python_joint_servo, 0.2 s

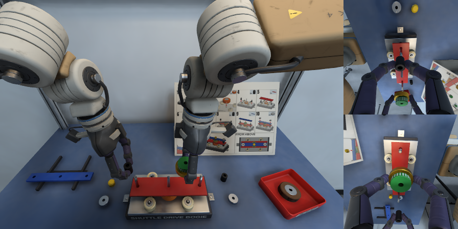R joints 129 2 -104 98 -67 34 9, 343 -40 178, 0 8 -100, -100 -1 0, 46, tips 0 -31 146, 0 31 146. L joints 127 23 -103 113 -65 29 7, 343 111 175, 0 -20 -98, 100 1 0, 13, tips 0 14 146, 0 -16 146. Torso joints 471. Base. Camera 112 -1 506, 81 -1 -59, -1 -100 0
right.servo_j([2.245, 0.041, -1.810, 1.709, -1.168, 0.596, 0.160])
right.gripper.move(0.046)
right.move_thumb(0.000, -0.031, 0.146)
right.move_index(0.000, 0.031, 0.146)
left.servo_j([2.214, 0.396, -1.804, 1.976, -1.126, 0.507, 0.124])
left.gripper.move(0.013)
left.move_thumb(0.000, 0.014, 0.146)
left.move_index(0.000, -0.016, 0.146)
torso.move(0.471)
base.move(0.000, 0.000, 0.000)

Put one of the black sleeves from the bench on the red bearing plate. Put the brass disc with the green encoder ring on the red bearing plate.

right.servo_j([2.205, -0.079, -1.817, 1.600, -1.146, 0.573, 0.178])
right.gripper.move(0.031)
right.move_thumb(0.000, -0.016, 0.142)
right.move_index(0.000, 0.008, 0.140)
left.servo_j([2.169, 0.365, -1.814, 1.973, -1.099, 0.449, 0.146])
left.gripper.move(0.000)
left.move_thumb(0.000, -0.001, 0.139)
left.move_index(0.000, 0.006, 0.137)
